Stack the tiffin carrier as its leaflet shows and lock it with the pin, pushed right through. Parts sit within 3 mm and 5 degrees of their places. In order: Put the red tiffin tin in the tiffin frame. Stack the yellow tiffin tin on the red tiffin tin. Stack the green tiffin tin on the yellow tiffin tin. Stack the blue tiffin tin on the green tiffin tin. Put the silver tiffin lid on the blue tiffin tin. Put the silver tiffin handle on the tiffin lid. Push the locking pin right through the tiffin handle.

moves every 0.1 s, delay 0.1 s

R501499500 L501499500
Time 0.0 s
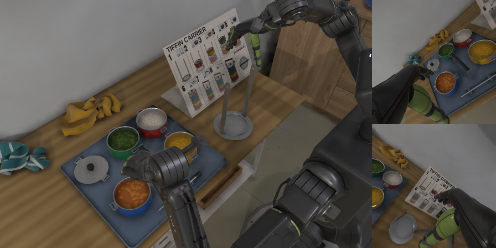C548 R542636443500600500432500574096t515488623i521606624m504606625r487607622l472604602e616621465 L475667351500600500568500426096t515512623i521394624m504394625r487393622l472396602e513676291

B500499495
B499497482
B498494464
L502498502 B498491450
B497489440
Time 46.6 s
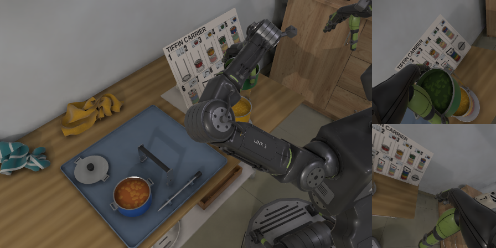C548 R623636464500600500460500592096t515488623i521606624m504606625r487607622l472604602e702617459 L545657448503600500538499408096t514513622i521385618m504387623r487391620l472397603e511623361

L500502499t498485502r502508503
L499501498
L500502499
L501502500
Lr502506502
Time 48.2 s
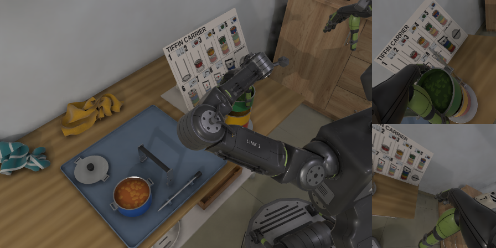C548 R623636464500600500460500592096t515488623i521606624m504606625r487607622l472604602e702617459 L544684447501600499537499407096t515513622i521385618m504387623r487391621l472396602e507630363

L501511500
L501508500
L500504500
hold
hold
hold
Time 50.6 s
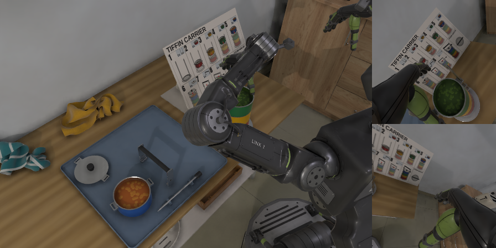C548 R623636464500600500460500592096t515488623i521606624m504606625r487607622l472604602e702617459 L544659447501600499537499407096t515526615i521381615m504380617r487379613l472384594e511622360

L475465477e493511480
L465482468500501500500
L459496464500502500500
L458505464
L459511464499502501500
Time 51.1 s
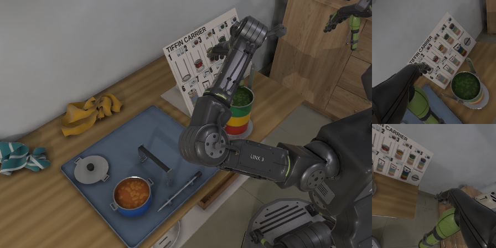C548 R623636464500600500460500592096t515488623i521606624m504606625r487607622l472604602e702617459 L527648432501600500535500406096t515526615i521381615m504380617r487379613l472384594e505636345

L461514465
L462518466500501501500
L463522466500501500500
L465524467499502500500
L465526468499502501500
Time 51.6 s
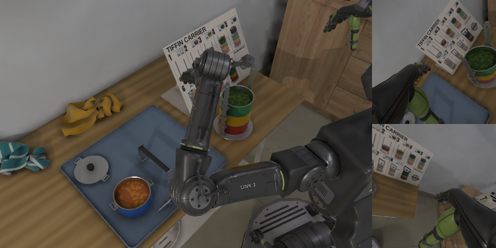C548 R623636464500600500460500592096t515488623i521606624m504606625r487607622l472604602e702617459 L506658412501600500532500405096t515526615i521381615m504380617r487379613l472384594e501662333

L466527469
L466529469499501501500e506546491
L466528469499502501500e509540490
L465528468
L465527469500501500500e511530492
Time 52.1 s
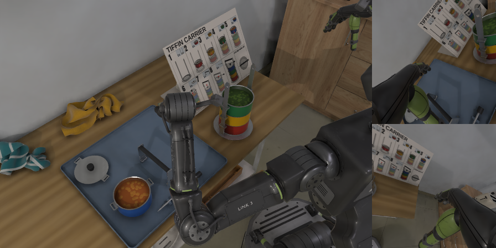C548 R623636464500600500460500592096t515488623i521606624m504606625r487607622l472604602e702617459 L487673395501600500529500404096t515526615i521381615m504380617r487379613l472384594e505687328

L465527469500502500500e513520485
L466527468499502501500e513513483
L466527468e512507483
L466527469500501501500e510506487
L466527470500502501500
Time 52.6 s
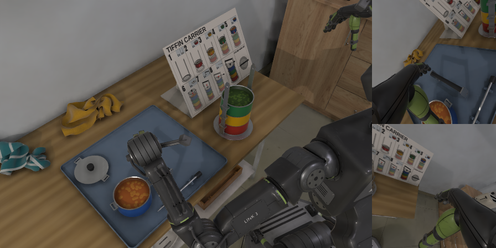C548 R623636464500600500460500592096t515488623i521606624m504606625r487607622l472604602e702617459 L468689377501600500526500404096t515526615i521381615m504380617r487379613l472384594e512694320

L471522475
L479515482499501501500
L488508489
L496502496
hold
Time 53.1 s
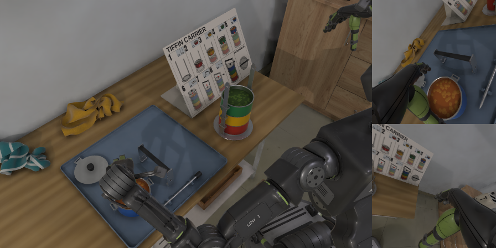C548 R623636464500600500460500592096t515488623i521606624m504606625r487607622l472604602e702617459 L456698366500600500524500403096t515526615i521381615m504380617r487379613l472384594e512695320

hold
hold
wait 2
L500499502
hold
L501499502
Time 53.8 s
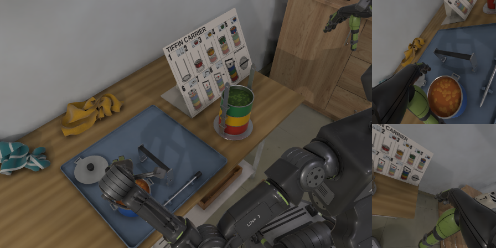C548 R623636464500600500460500592096t515488623i521606624m504606625r487607622l472604602e702617459 L456698366500600500524500403096t515526615i521381615m504380617r487379613l472384594e512695320

hold
hold
L501510500t500499501r500502501l499500500
L502521499t500495502i500502501m500502500
L502525500t500498501i501500500m501500500
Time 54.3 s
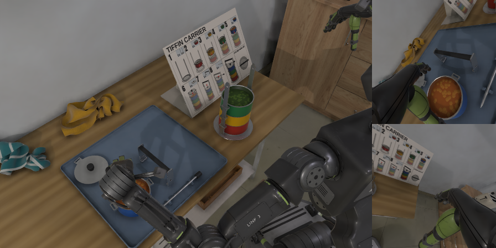C548 R623636464500600500460500592096t515488623i521606624m504606625r487607622l472604602e702617459 L456702366500600500524500403096t515526616i521381615m504380617r487380614l472385594e514698319

L501523501t500494502i500503501m500502500l500499499
L501521501t500489504i500505502m500503501
L501518500t500485506i499508504m500505502
L501510501i500506503
L500503501t501495502i500504502m500501501r500505503l500503502
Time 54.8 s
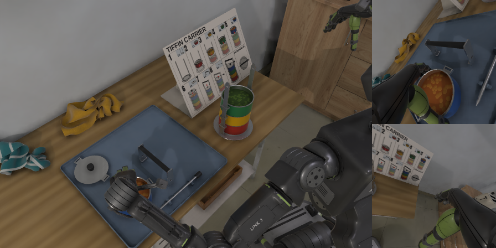C548 R623636464500600500460500592096t515488623i521606624m504606625r487607622l472604602e702617459 L456713366500600500524500403096t515515620i521384617m504384618r487381614l472386595e517703318

Lt501499500i500502501r500505504
Lt502502499i500501501m500499500
Lt501502499i500502501
Lt501492503i500507503m500502501
Lt500481504i499512504m500505501
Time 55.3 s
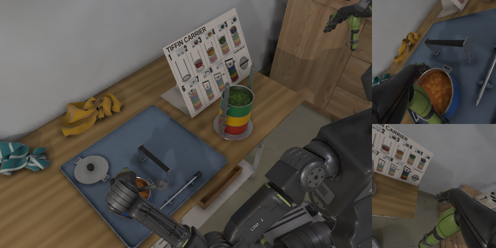C548 R623636464500600500460500592096t515488623i521606624m504606625r487607622l472604602e702617459 L456714366500600500524500403096t515516620i521384617m504384618r487386618l473392600e518703318

Lt501480505
Lt501479504i500514505m500506502r500502501l499499500
hold
L501500501
Lm500506502
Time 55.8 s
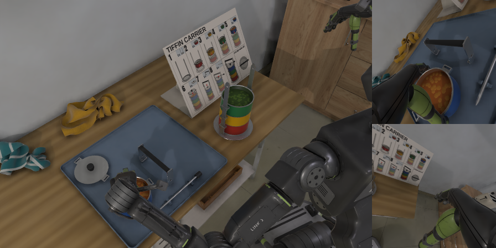C548 R623636464500600500460500592096t515488623i521606624m504606625r487607622l472604602e702617459 L456713366500600500524500403096t515512621i521385618m504386620r487388619l472391599e518703318

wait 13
Li499515506
hold
hold
hold
L501499501
L501490501
L500478501e493487500
L500464502e489481502
L502458501e487479504
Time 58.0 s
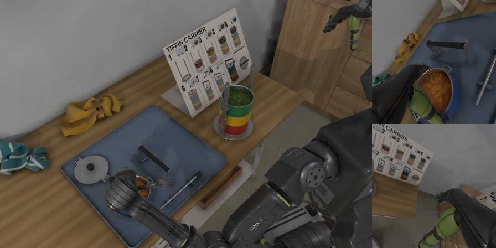C548 R622636464500600500460500592096t515488623i521606624m504606625r487607622l472604602e702617459 L456708365500600500524500403096t516512621i521385618m504386620r487388619l472391599e515699319

L501463501
L500474501t500482503
L500486501
hold
L501498501
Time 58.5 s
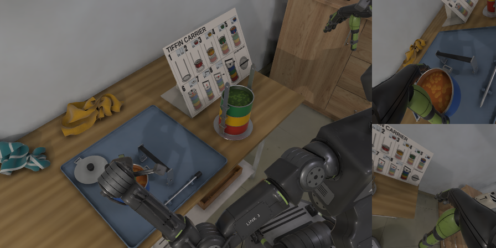C548 R623636464500600500460500592096t515488623i521606624m504606625r487607622l472604602e702617459 L456695366500600500524500403096t516512621i521385618m504386620r487388619l472391599e511693320

hold
L502497502
L508491507
L515482514
L523473521
L528467525500499500500
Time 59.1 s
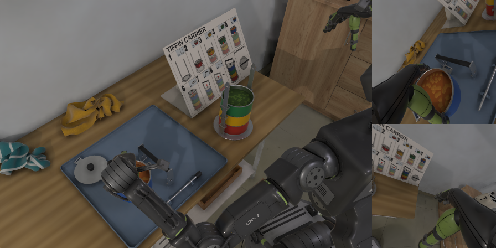C548 R623636464500600500460500592096t515488623i521606624m504606625r487607622l472604602e702617459 L460690370500600500524500403096t516512621i521385618m504386620r487388619l472391599e510692321

L530465527t499482503i500516505
L530465529
L530466528500499499500
L531466528
L532465529
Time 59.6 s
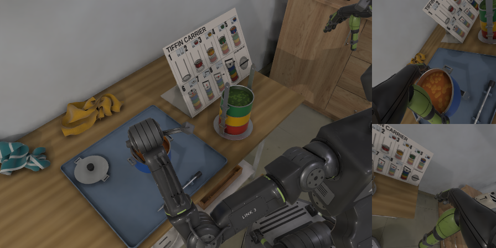C548 R623636464500600500460500592096t515488623i521606624m504606625r487607622l472604602e702617459 L476672384500600500526500403096t515513621i521386618m504386620r487388619l472391599e505682326

L533466530
L533468530500499500500
L533469530
L533470530501499500500
L534472531501499500500
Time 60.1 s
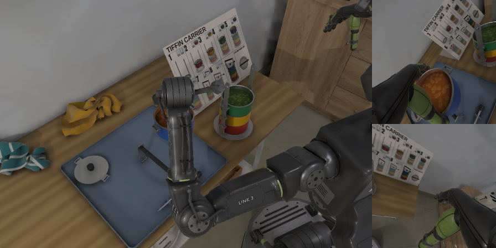C548 R623636464500600500460500592096t515488623i521606624m504606625r487607622l472604602e702617459 L494655400500600499527499404096t515513621i521386618m504386620r487388619l472391599e501664333

L535476532
L536479533500499500500e499468521
L538484534e500470524
L539489536e503469522
L539493535501499500500e505471521
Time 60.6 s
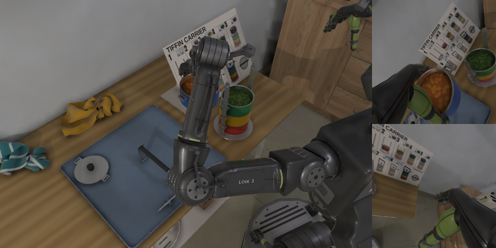C548 R623636464500600500460500592096t515488623i521606624m504606625r487607622l472604602e702617459 L513645419500600499529499404096t515513621i521386618m504386620r487388619l472391599e501646344

L540496535
L540499535
L540499535500499500500
L539499533e511474531
L536499531
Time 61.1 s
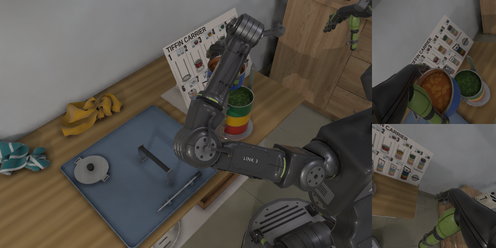C548 R623636464500600500460500592096t515488623i521606624m504606625r487607622l472604602e702617459 L534645438500600499530499405096t515513621i521386618m504386620r487388619l472391599e506630359

L528499524
L518498516501499499500
L509497507
hold
hold
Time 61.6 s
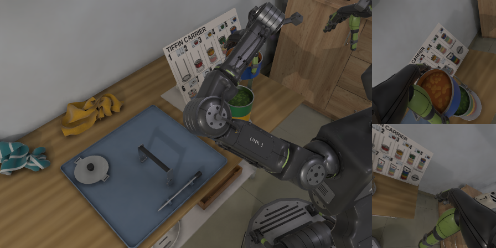C548 R623636464500600500460500592096t515488623i521606624m504606625r487607622l472604602e702617459 L545645448501600500531499405096t515513621i521386618m504386620r487388619l472391599e510624367

Lt500483503i499516505
hold
hold
L500498499
L500498498
hold
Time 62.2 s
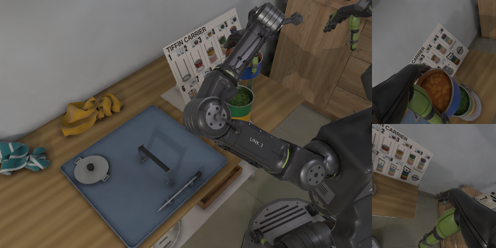C548 R623636464500600500460500592096t515488623i521606624m504606625r487607622l472604602e702617459 L545645447501600500531500405096t515513621i521386618m504386620r487388619l472391599e510624366

hold
hold
L501505500
L501513500500499500500
L501519500
L501520500e494510500
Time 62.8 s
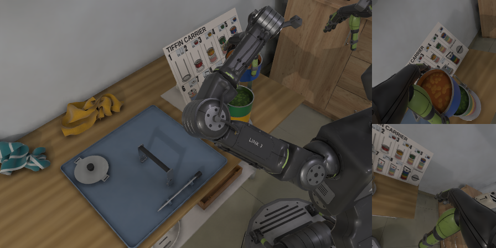C548 R623636464500600500460500592096t515488623i521606624m504606625r487607622l472604602e702617459 L545649447501600500532500405096t515513621i521386618m504386620r487388619l472391599e509626365

L501517500
L501512500
L502507500
L501504500
L500502499
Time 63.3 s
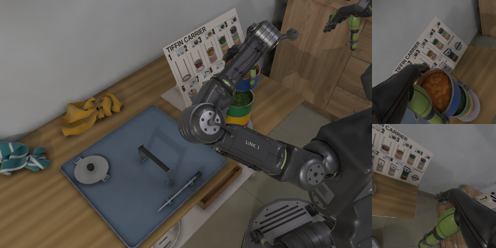C548 R623636464500600500460500592096t515488623i521606624m504606625r487607622l472604602e702617459 L545657447501600500532500405096t515513621i521386618m504386620r487388619l472391599e507629365

L499502498
L500502499
L501502500
hold
hold
